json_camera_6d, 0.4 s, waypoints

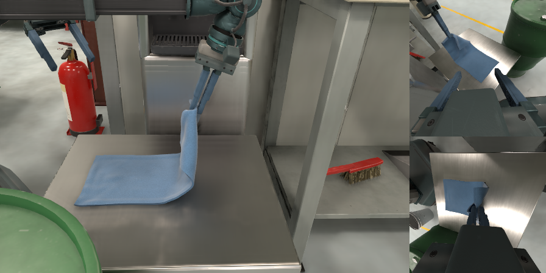R -17 -65 705, -35 80 48, 93 28 22, 5. L -300 -172 726, 55 83 -10, -67 37 -64, 80. Camera 909, 3 -85 -52
{"right": {"position": [-0.017, -0.065, 0.705], "rotation": [-0.043, -0.522, 0.852, 0.934, 0.282, 0.220], "gripper": 0.005}, "left": {"position": [-0.300, -0.172, 0.726], "rotation": [0.498, -0.414, -0.762, -0.674, 0.368, -0.640], "gripper": 0.080}}

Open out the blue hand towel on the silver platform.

{"right": {"position": [0.021, -0.069, 0.705], "rotation": [-0.043, -0.520, 0.853, 0.917, 0.319, 0.240], "gripper": 0.006}, "left": {"position": [-0.300, -0.173, 0.727], "rotation": [0.493, -0.421, -0.762, -0.675, 0.369, -0.640], "gripper": 0.080}}
